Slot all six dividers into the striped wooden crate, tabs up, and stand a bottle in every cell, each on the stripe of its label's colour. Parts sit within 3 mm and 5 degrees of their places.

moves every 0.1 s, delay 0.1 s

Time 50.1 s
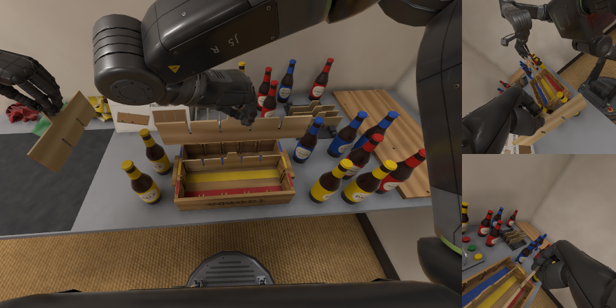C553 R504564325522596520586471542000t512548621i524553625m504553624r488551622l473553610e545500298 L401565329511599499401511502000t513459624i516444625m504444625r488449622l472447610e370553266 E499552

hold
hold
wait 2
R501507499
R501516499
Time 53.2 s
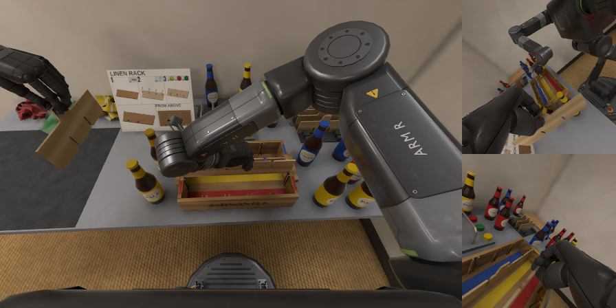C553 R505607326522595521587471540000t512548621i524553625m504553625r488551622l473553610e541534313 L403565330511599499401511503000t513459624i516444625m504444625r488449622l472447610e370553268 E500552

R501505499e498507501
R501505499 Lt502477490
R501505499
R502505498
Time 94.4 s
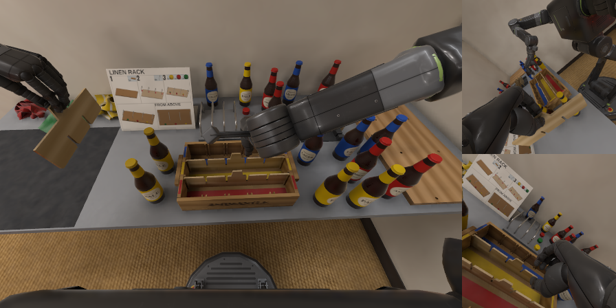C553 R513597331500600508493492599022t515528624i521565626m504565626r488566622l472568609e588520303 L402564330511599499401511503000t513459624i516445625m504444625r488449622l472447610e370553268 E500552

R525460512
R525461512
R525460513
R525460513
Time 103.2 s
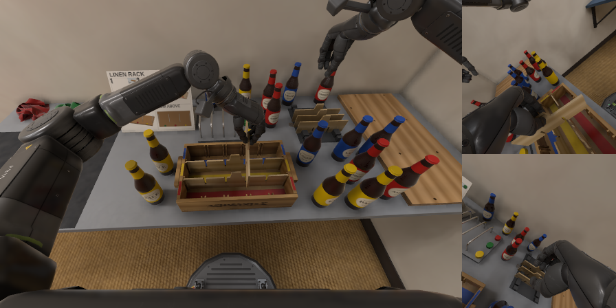C553 R566563371500600505495495600022t515528624i521565626m504565626r488566622l472568609e616539287 L513597335505600497400505506001t515460624i521444626m504444625r488449622l473447610e417567310 E500552

L499517499
L499513499
L499506499
hold
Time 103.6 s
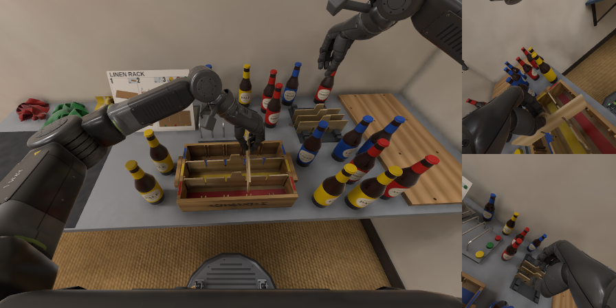C553 R566563371500600505495495600022t515528624i521565626m504565626r488566622l472568609e616539288 L514604335505600497400505506001t515460624i521444626m504444625r488449622l473447610e418571309 E500552

hold
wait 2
L498499499
L497498499
hold
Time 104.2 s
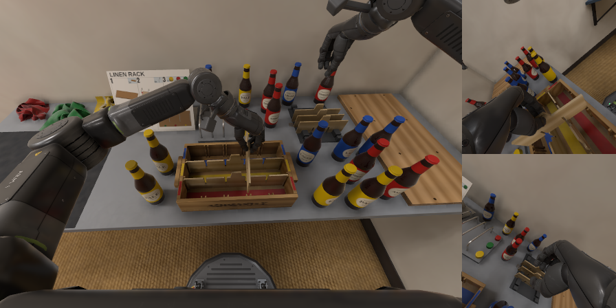C553 R566563371500600505495495600022t515528624i521565626m504565626r488566622l472568609e616539288 L514605335505600497400505506001t515460624i521444626m504444625r488449622l473447610e418571309 E500552

hold
hold
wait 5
L499500498500499500500
L499501498
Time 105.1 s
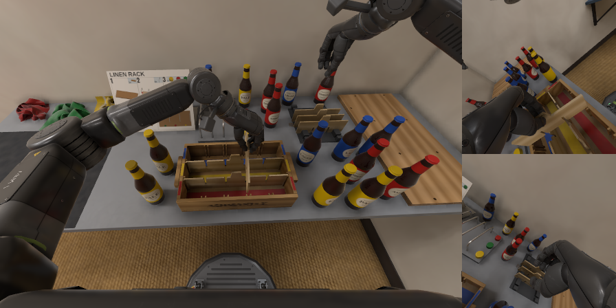C553 R566563371500600505495495600022t515528624i521565626m504565626r488566622l472568609e616539288 L513605335505600497400505506001t515460624i521444626m504444625r488449622l473447610e417571309 E500552

L499502498501498500500
L499502499501497500500
L498502499501497500500
L498502499501497500500e496498500
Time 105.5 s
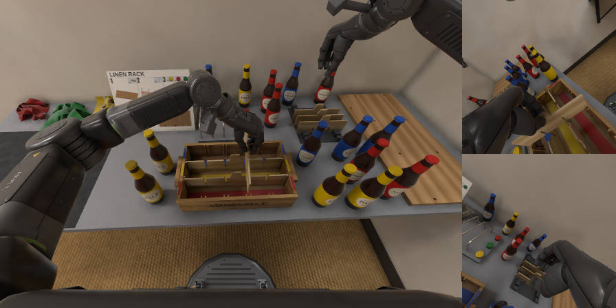C553 R566563371500600505495495600022t515528624i521565626m504565626r488566622l472568609e616539288 L513606335505600498400505503001t515460624i521444626m504444625r488449622l472447610e417572308 E500552

L499501499501497500500
L499500499
L499499499
hold
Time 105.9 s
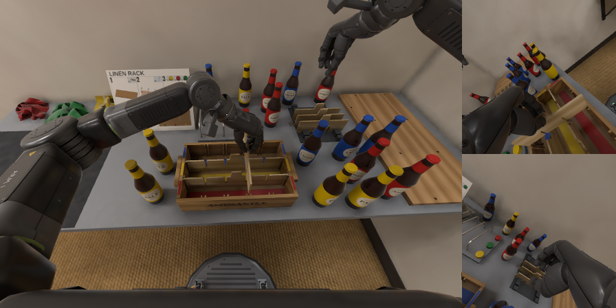C553 R566562371500600505495495600022t515528624i521565626m504565626r488566622l472568609e616539288 L513606335505600499400505500001t515460624i521444626m504444625r488449622l473447610e416570308 E500552

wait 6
L499500499
L499501499
L499502498501499499500
L499503498
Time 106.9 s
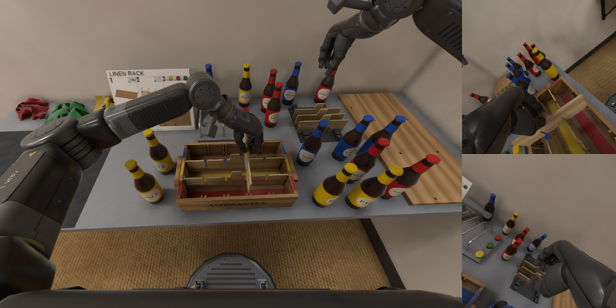C553 R566562371500600505495495600022t515528624i521565626m504565626r488566622l472568609e616539288 L513607335505600499400505500001t515460624i521444626m504444625r488449622l473447610e415571308 E500552

L498503498
L498503499
L499502499
L499503499
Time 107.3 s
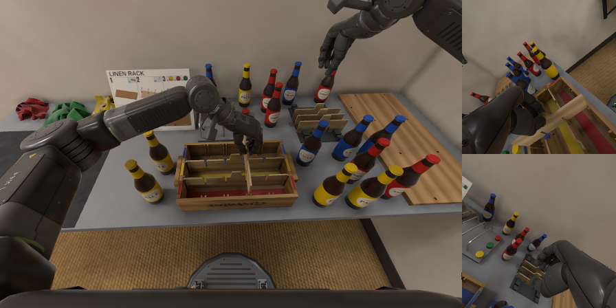C553 R566562371500600505495495600022t515528624i521565626m504565626r488566622l472568609e616539288 L513608334506600500400506499001t515460624i521444626m504444625r488449622l473447610e415572308 E500552

L499502499
L499502499
L499502499499500500500
L499503499
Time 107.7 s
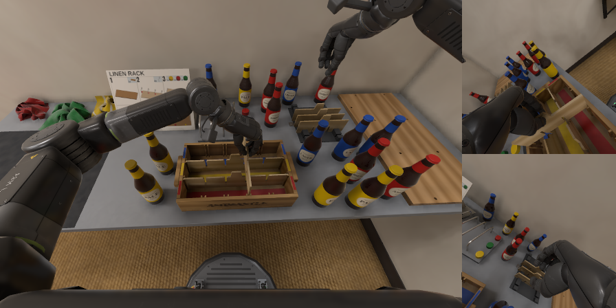C553 R566562371500600505495495600022t515528624i521565626m504565626r488566622l472568609e616539288 L513609334506600500400506499001t515460624i521444626m504444625r488449622l473447610e415572307 E500552

L499502500
L499502500499500500500
L499502500
L499502500499500500500
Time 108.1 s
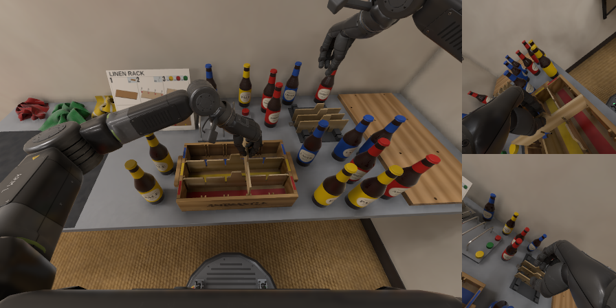C553 R566562371500600505495495600022t515528624i521565626m504565626r488566622l472568609e616539288 L513611335505600498400505499001t515460624i521444626m504444625r488449622l473447610e415573307 E500552

L499502500
L499503500499500500500
L499504499
L499504500499500499500
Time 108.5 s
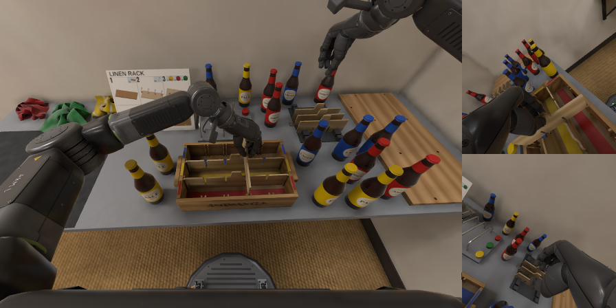C553 R566562371500600505495495600022t515528624i521565626m504565626r488566622l472568609e616539288 L513612335505600497400505499001t515460624i521444626m504444625r488449622l473447610e416574307 E500552

L499502500499500499500
L499501500499500500500
hold
hold
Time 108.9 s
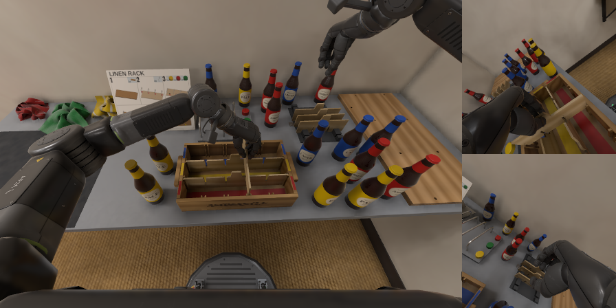C553 R566562371500600505495495600022t515528624i521565626m504565626r488566622l472568609e616539288 L513614335506600496400506499001t515460624i521444626m504444625r488449622l472447610e416575307 E500552

hold
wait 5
Le499494501
Le497484504
Le496476505
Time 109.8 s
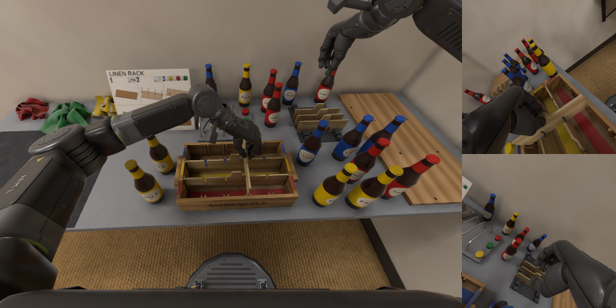C553 R566562371500600505495495600022t515528624i521565626m504565626r488566622l472568609e616539288 L513614335505600495400505499001t515460624i521444626m504444625r488449622l473447610e416574307 E500552

Le497473506
Li499508497m500505497e498471505
L499499499e499475504
hold
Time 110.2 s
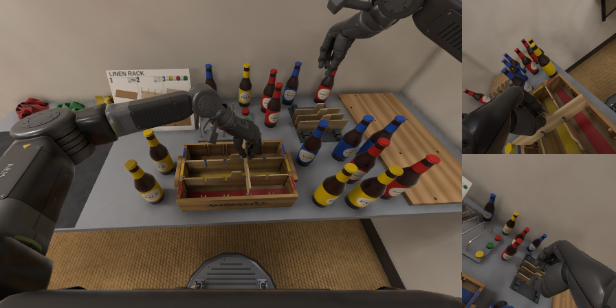C553 R566562371500600505495495600022t515528624i521565626m504565626r488566622l472568609e616539288 L513614335505600496400505499000t515460624i521444626m504444625r488449622l473447610e415564309 E500552

hold
hold
L499500499
L499502499
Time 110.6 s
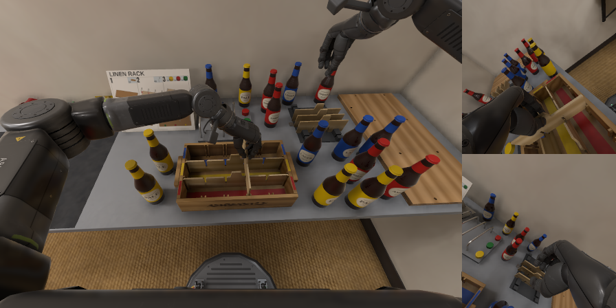C553 R566562371500600505495495600022t515528624i521565626m504565626r488566622l472568609e616539288 L513614335505600495400505499000t515460625i521444625m503445624r488449622l473447610e414561310 E500552

L499505499
L500506499
L499507499
L499508499
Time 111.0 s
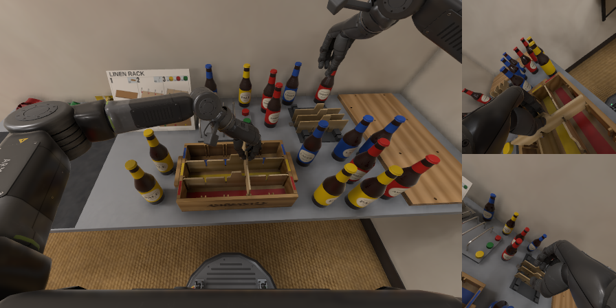C553 R566562371500600505495495600022t515528624i521565626m504565626r488566622l472568609e616539288 L513616335505600495400505499000t515460625i521444625m503445624r488449622l473447610e415562310 E500552

L499509499
L499509499
L499509499
L499509499
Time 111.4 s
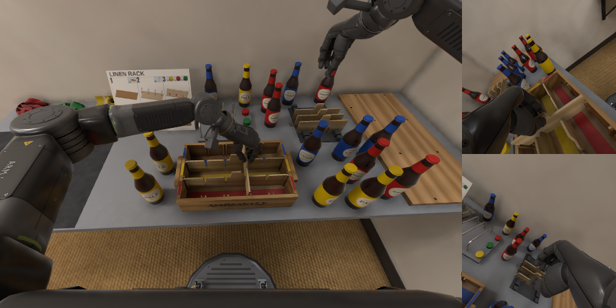C553 R566562371500600505495495600022t515528624i521565626m504565626r488566622l472568609e616539288 L513620335505600495400505499000t515460625i521444625m503445624r488449622l473447610e415564309 E500552

L499509499e502503500
L499509499
L499508499
L499507499
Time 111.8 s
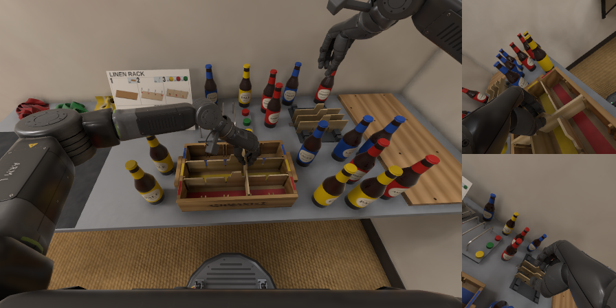C553 R566562371500600505495495600022t515528624i521565626m504565626r488566622l472568609e616539288 L513625335505600495400505499000t515460625i521444625m503445624r488449622l473447610e415566309 E500552

L499505499
L499504499
L499503499
L499503499
